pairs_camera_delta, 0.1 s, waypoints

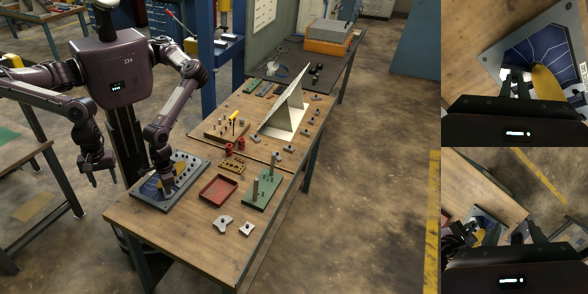R -407 121 1040, 2 77 63, -97 17 -17, 59. L -221 180 1240, 2 77 63, -42 -57 71, 12. Base. Camera 1826, -2 -77 -63

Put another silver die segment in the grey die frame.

R: position x=+0 y=+0 z=+0 rotation rx=+0.4 ry=-0.2 rz=+0.3 | L: position x=+0 y=+2 z=+1 rotation rx=-0.2 ry=+0.3 rz=-0.4 grip=-12 | base forward=+0 left=+0 turn_left=+0.0
